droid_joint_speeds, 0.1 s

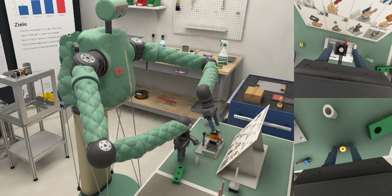R joints 63 42 -87 118 -116 86 76, 609 -102 14, 0 0 -100, 1 -100 0, 40. L joints 74 40 -86 119 -129 86 79, 728 77 154, 42 1 -91, 0 -100 -1, 63. Torso joints 774. Base. Camera 1040 -1223 900, -46 79 -41, 86 51 1

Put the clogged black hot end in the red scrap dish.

[0.00, 0.00, 0.00, 0.00, 0.00, 0.00, 0.00, 0.64, 0.00, 0.01, 0.00, 0.00, 0.00, 0.00, -0.01, 0.43, 0.000, 0.000, 0.000, 0.00]
